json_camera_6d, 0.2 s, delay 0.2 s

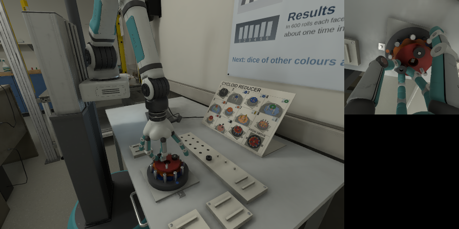R -44 151 576, 3 93 37, -23 36 -90, 18, tips 0 -17 146, 92 -30 144, 10 14 146, -10 14 145, -89 -29 145. Base. Camera 436, -3 -93 -37
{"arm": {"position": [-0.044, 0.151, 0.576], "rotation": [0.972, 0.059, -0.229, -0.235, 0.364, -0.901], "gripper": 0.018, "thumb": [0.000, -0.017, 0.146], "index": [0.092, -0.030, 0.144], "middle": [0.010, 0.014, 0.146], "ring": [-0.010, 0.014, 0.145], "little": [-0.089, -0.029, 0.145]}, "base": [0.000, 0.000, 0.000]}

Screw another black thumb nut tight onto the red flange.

{"arm": {"position": [-0.044, 0.152, 0.576], "rotation": [0.456, 0.314, -0.833, -0.890, 0.193, -0.414], "gripper": 0.004, "thumb": [0.000, 0.004, 0.133], "index": [0.091, -0.030, 0.145], "middle": [-0.003, -0.001, 0.135], "ring": [0.000, -0.003, 0.134], "little": [-0.089, -0.029, 0.145]}, "base": [0.000, 0.000, 0.000]}
